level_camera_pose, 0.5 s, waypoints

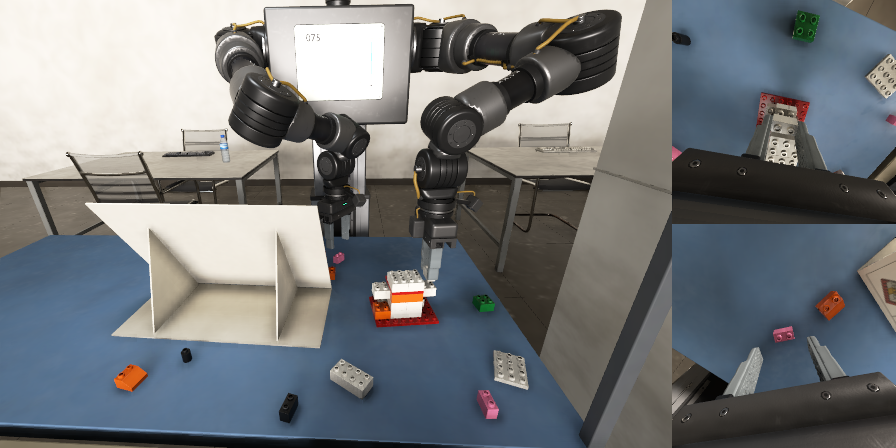R -3 368 777, 0 100 0, -59 0 -80, 60. L 184 335 558, 0 100 0, 5 0 -100, 30. Base. Camera 436, -1 38 92, 100 2 0
R499592444500600500441500420060 L546584390500600500505500400030 B500500500

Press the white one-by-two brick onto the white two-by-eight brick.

L547586389500600501506501400000
